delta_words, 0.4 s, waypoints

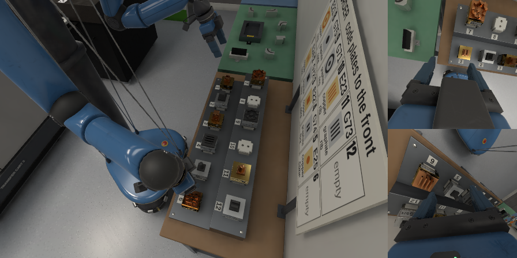R -62 571 229, 13 93 33, -53 -22 82, 80. L 72 515 743, 41 90 -12, -29 0 -96, 80. Base. Camera 685, -6 83 56, 100 7 0

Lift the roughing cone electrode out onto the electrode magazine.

R right 28 down 8 away 16 tipnear 1 ccw 32 tipright 13 L right 0 tipaway 0 B500500500
